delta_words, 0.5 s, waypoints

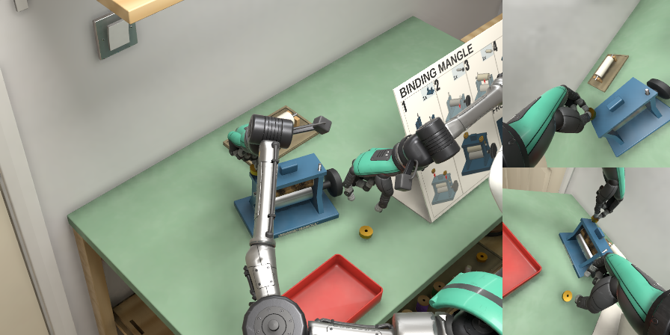R 228 1045 974, 0 100 0, -86 0 50, 26, tips 15 18 125, 16 75 126, 6 44 74, -10 40 66, -21 39 59. L 20 1000 1019, -1 100 3, 28 3 -96, 0, tips 16 -51 120, 15 -70 125, 6 -44 71, -10 -40 63, -21 -39 57. Base. Camera 1967, 0 70 71, 100 -1 0

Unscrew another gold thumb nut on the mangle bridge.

R right 0t500500500i500500500m500500500r500500499l500500500 L left 1 up 3 away 2 tipnear 1t500514501i501510498m500500500r500500502l500500500 B500500500
